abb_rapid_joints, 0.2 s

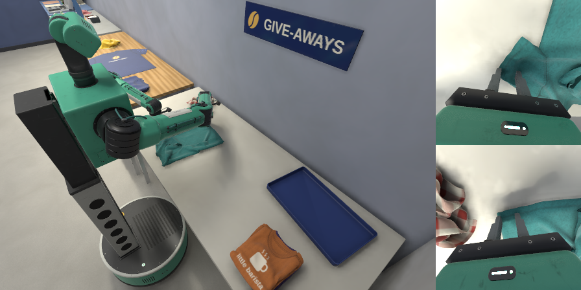R joints 72 -12 -101 42 -97 72 -119, 649 141 18, 0 0 -100, -7 -100 0, 30. L joints 39 58 -78 129 49 -82 64, 352 238 17, 0 0 -100, -14 -99 0, 32. Torso joints 708. Base. Camera 3 -874 950, 43 59 -69, 80 -59 0
T_ROB_R: MoveAbsJ [71.9,-12.5,-101.2,41.6,-97.0,71.9,-118.9], vmax, fine, tool0;
T_ROB_R: g_MoveTo 29.5;
T_ROB_L: MoveAbsJ [38.7,57.7,-78.0,129.2,48.7,-82.2,63.7], vmax, fine, tool0;
T_ROB_L: g_MoveTo 31.6;
Set_torso [707.7];
Set_base [0.0,0.0,0.0];

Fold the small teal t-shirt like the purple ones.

T_ROB_R: MoveAbsJ [71.6,-12.7,-101.3,41.2,-97.2,71.7,-119.0], vmax, fine, tool0;
T_ROB_L: MoveAbsJ [38.4,57.6,-78.1,128.7,48.4,-81.8,63.5], vmax, fine, tool0;
Set_base [0.1,0.0,0.0];
